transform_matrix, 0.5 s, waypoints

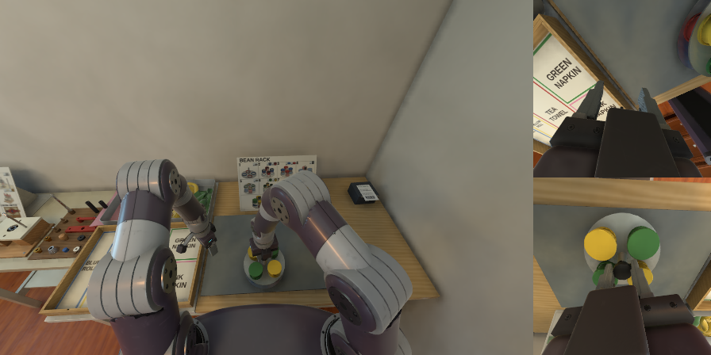R 348 0 129, 0 -1 -100, -24 97 -1, 31. L 393 225 132, 0 0 -100, -69 -73 0, 64. Base. Camera 25 -1 864, 72 -2 -69, -3 -100 0
right matrix: -0.970 -0.243 -0.003 0.348 -0.243 0.970 -0.006 0.000 0.005 -0.005 -1.000 0.129; gripper: 0.031
left matrix: 0.726 -0.688 -0.004 0.393 -0.688 -0.726 0.000 0.225 -0.003 0.002 -1.000 0.132; gripper: 0.064
base: 0.000 0.000 0.000

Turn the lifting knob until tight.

right matrix: -0.998 0.067 0.003 0.348 0.067 0.998 -0.006 0.000 -0.003 -0.005 -1.000 0.126; gripper: 0.021
left matrix: 0.726 -0.688 -0.004 0.393 -0.688 -0.726 0.001 0.225 -0.004 0.001 -1.000 0.132
